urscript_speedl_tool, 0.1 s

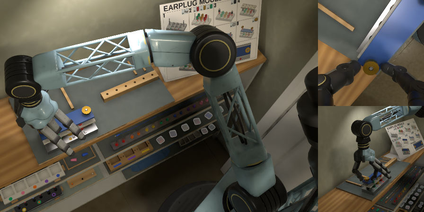R -244 998 473, 0 100 0, 89 0 -45, 37, tips 0 -31 176, 30 125 157, 0 29 178, -30 125 157. Camera 1108, 11 86 50, 99 -12 0

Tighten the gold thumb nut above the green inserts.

speedl(in_tool([0.000, 0.000, 0.000, 0.00, 0.00, 0.00]), a=5)
rq_move(206)
set_thumb([0.000, 0.026, 0.000])
set_index([0.000, 0.000, 0.000])
set_middle([0.000, -0.029, 0.000])
set_ring([0.000, 0.000, 0.000])
